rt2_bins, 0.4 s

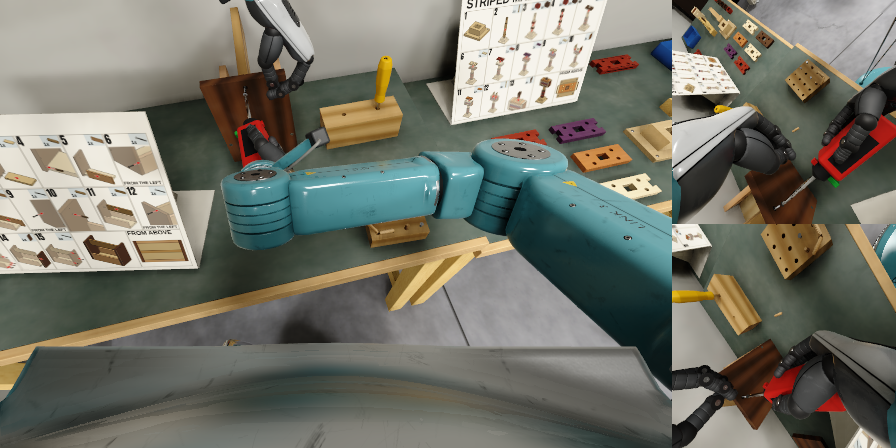R 466 112 1010, 93 37 -2, 6 -21 -98, 28, tips 3 21 123, 22 56 122, 3 72 125. L 527 101 1053, -11 46 -88, -21 86 47, 0, tips 14 -57 116, 21 -45 120, 4 -51 122. Base. Head 0 62. Camera 119 -2 1367, 47 0 -88, 0 -100 0

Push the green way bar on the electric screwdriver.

0 128 128 128 128 128 128 221 128 128 128 128 128 128 128 128 128 128 128 128 128 128 128 229 128 128 128 128 128 128 128 128 128 128 128 128 128 128
